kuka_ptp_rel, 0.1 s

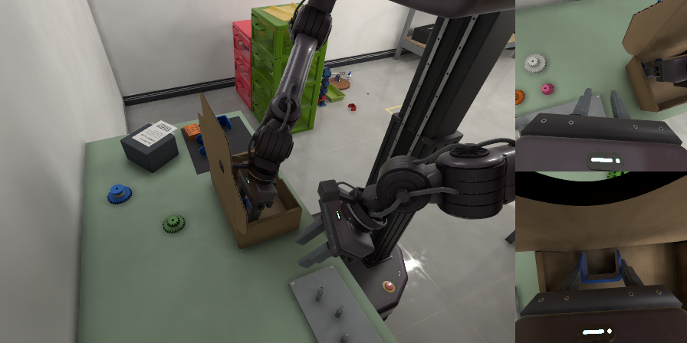R joints 20 2 -58 63 -1 -61 59, 473 41 831, 34 -1 -94, -1 -100 0, 65. L joints -24 31 -3 110 -31 -38 34, 426 240 933, 54 -20 -82, -35 -94 0, 36. Torso joints 931. Base. Camera 612 465 1396, -28 -67 -69, -93 38 0

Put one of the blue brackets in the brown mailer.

R: GRIP(77.5)
